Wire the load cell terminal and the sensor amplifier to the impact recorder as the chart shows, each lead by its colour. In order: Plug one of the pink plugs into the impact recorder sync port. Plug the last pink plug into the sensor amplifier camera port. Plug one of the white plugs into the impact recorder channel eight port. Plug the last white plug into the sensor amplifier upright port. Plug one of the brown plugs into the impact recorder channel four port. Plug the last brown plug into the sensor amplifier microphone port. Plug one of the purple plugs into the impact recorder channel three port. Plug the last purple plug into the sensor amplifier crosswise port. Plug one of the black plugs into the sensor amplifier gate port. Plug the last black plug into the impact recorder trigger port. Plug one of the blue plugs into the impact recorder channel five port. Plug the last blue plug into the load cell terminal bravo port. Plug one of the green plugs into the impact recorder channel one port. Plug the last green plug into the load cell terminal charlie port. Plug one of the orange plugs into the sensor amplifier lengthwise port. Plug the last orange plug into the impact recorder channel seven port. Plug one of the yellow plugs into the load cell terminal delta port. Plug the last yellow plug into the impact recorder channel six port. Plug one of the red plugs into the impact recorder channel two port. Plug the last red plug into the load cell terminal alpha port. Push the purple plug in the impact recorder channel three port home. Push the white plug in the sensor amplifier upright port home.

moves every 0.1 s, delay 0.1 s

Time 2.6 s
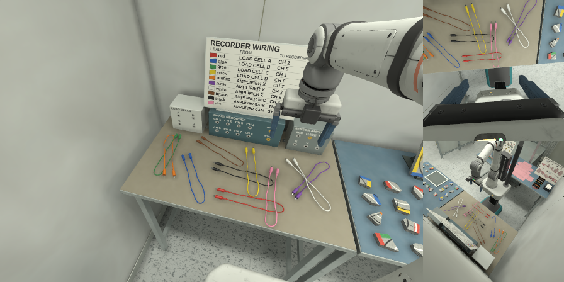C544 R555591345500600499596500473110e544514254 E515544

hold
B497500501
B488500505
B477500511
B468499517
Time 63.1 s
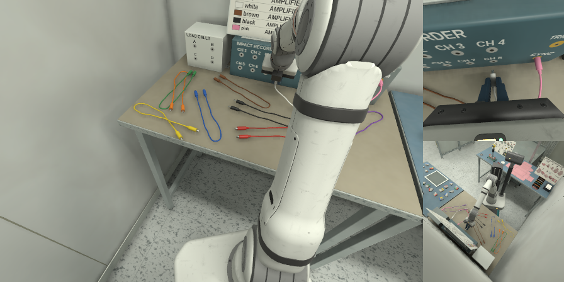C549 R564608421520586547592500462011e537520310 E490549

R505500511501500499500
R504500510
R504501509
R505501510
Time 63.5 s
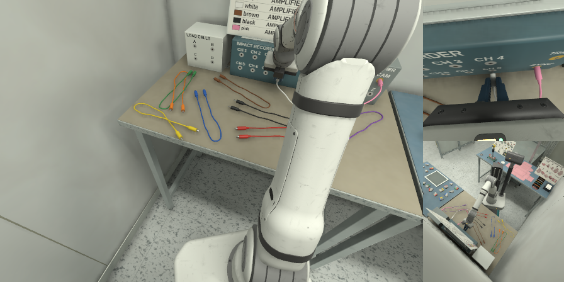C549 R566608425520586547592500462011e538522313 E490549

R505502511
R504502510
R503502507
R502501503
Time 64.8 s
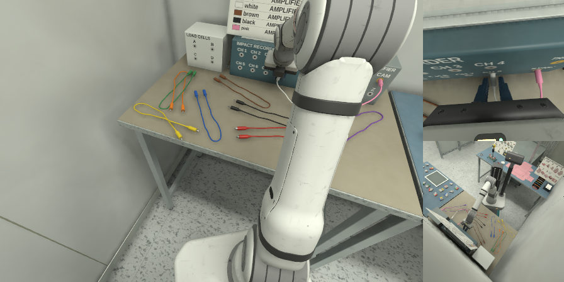C549 R566608425520586548592499462022e538522313 E490549

hold
R499496496
R496490490
R495482480
R497475470500498500500
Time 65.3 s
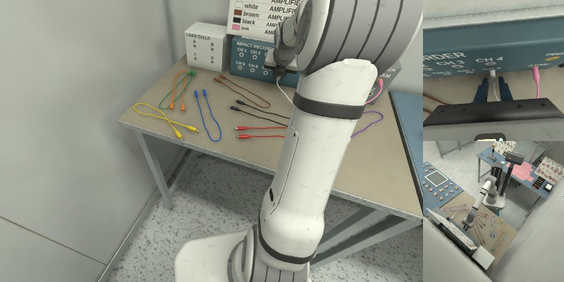C549 R565604421520586548592499462022e537519308 E490549

R504472460501493500500
R514475452501489500500
R521481455500488500500
R521488467500488500500
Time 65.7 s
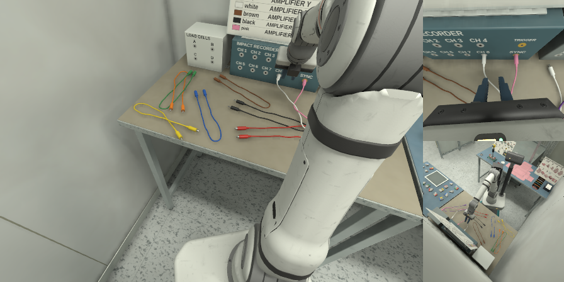C549 R570593402514585551597500475022e535514288 E490549

R520493477500489500500
R520494479500490500500
R522496481500489500500
R525499485500488500500
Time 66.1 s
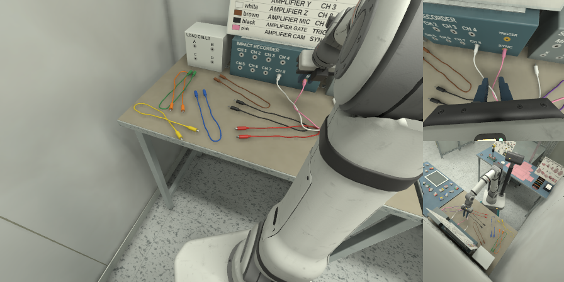C549 R579591392504585553600500491022e536513282 E490549

R527501488500488500500
R527501488500487499500
R533507487502486499500
R543516487504484500500
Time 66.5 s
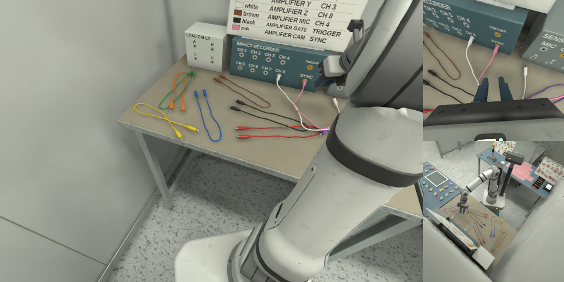C549 R591592387494584554599500511022e541514285 E490549

R546524490506484501500
R538531497506487501500
R524531503504492500500
R509525506502497500500
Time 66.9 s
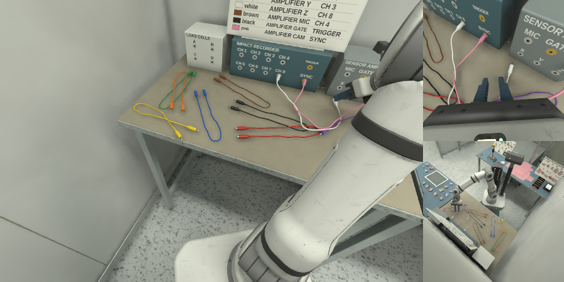C549 R607604385482579558595500530022e555518294 E490549

R501515505
R499506503
hold
hold
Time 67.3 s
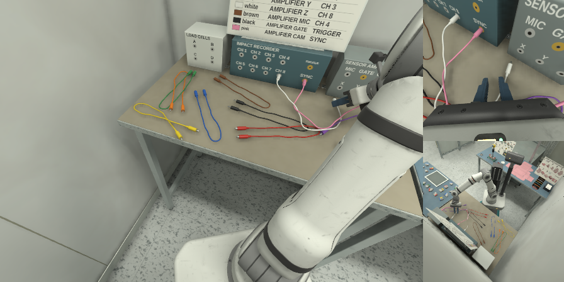C549 R607608386481579559595500530022e557519296 E490549

hold
R503502504500504500500
R506504509500510500500
R509505513500514500500
R510505514500516500500
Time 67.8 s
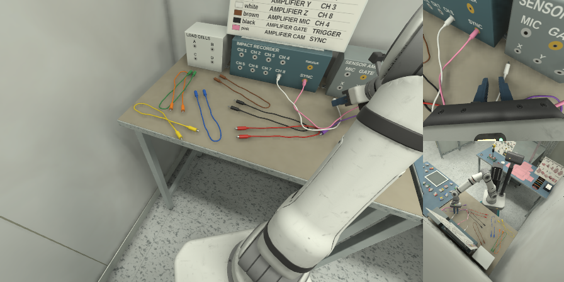C549 R609609389487579560598500521022e557520297 E490549

R510506515500517500500
R510507515500517500500
R509510514500514500500
R507513511500511500500
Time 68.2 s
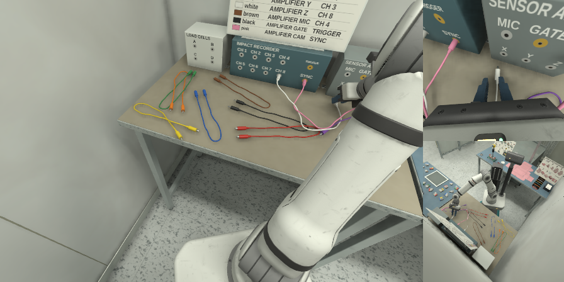C549 R614612395502579561600500496022e557521301 E490549

R504513507
R501510503501502500500
R501506500
hold
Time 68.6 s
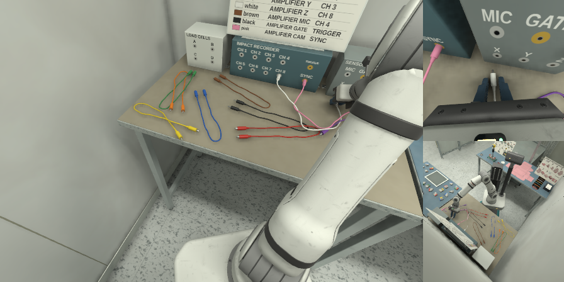C549 R615617398507578562599500488022e558522303 E490549

R500503500499500500500
R500503500499500500478
hold
hold
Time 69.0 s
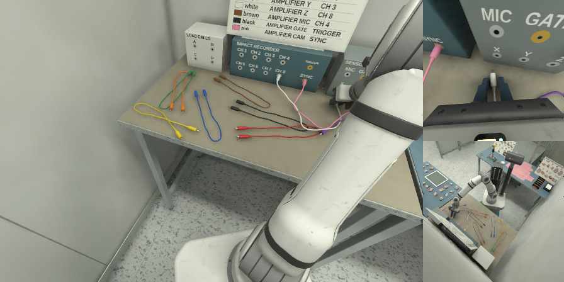C549 R615617398507579561599500488021e558522303 E490549

hold
hold
hold
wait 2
R501493498
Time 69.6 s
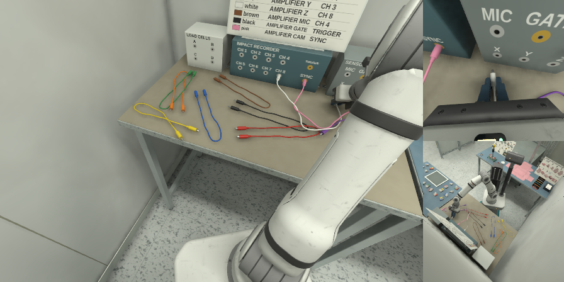C549 R615617398507579561599500488011e558522303 E490549

R501483494
R504470485499503500500
R509466475498508500500
R520479463497515500500
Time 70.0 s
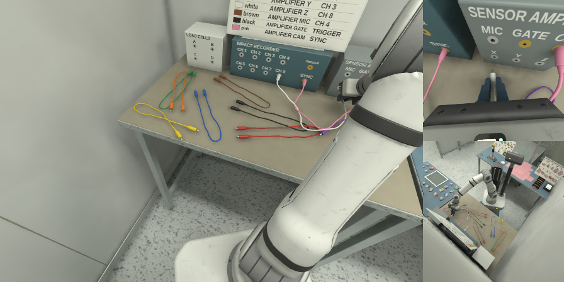C549 R617606391510580560598500483011e553518296 E490549

R529497460496520501500
R528506484496516501500
R522508512498508501500
R519508522499503500500
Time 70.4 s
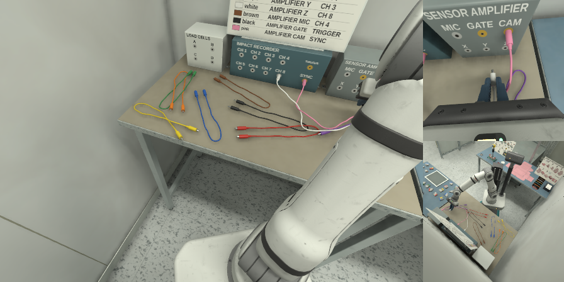C549 R628606384521582553592500462011e555518295 E490549

R519505516
R518502505
R516501497
R509499496
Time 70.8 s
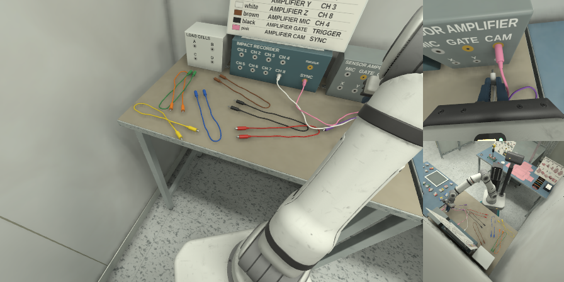C549 R636608388522582552592500461011e560521299 E490549

hold
hold
hold
R500500499
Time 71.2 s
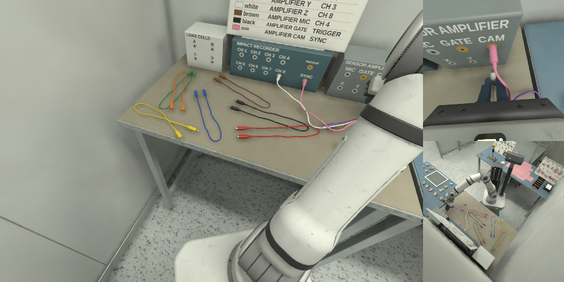C549 R637608387522582552592500461011e561521299 E490549

hold
hold
R501500501
R504500504
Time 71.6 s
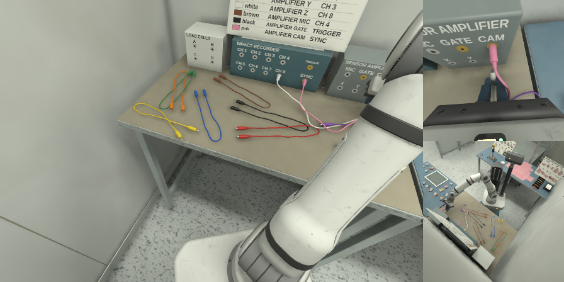C549 R637608387522582552592500461011e561521299 E490549

R506499507499501501500
R507499509
R505499510
R504500509
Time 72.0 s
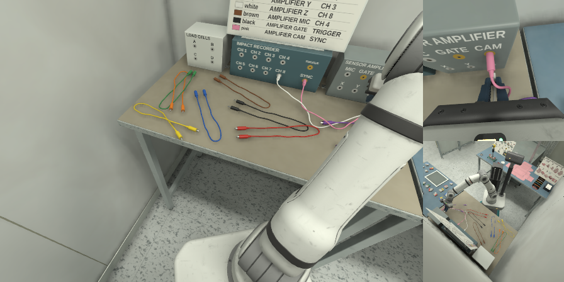C549 R639608391522583551592500460011e563523302 E490549

R503500509
R503500508
R504501508
R504501510
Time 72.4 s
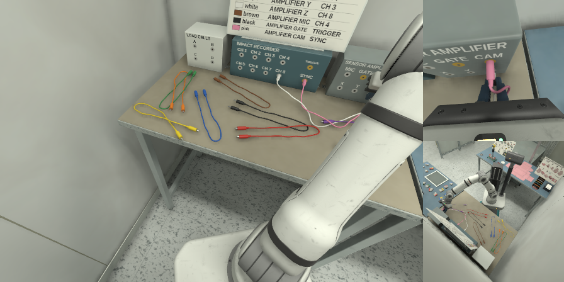C549 R640608394521583551592501461011e565524305 E490549

R505501510
R504502510
R503501506
R501501501
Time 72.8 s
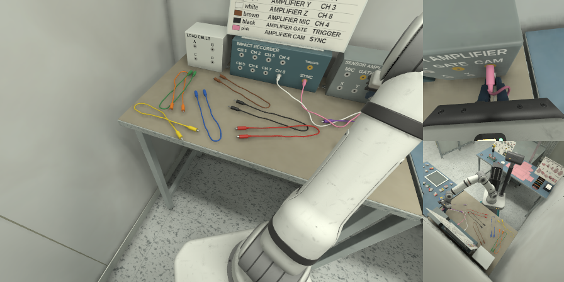C549 R641608395521583552592501461011e566525306 E490549

R499500497
R498500496
hold
R499500497
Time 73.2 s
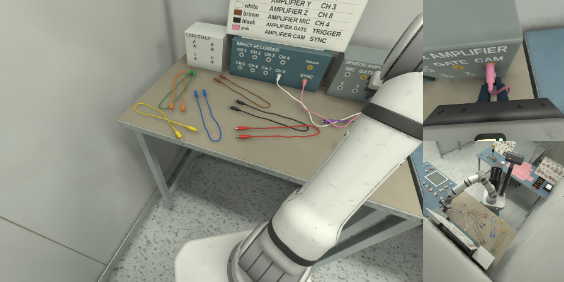C549 R640608394522582552592501461011e565524304 E490549

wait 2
R500500499
R501501501
R501502502
R502503504
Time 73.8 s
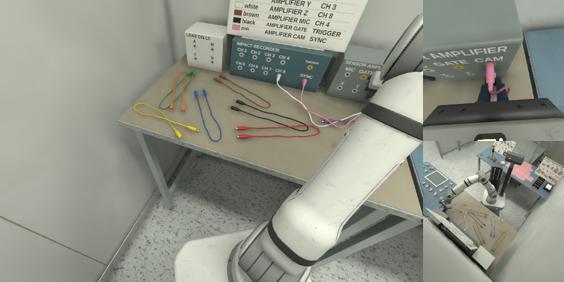C549 R641608394521583552592501461011e565525305 E490549

hold
hold
R502503504499501499511
hold
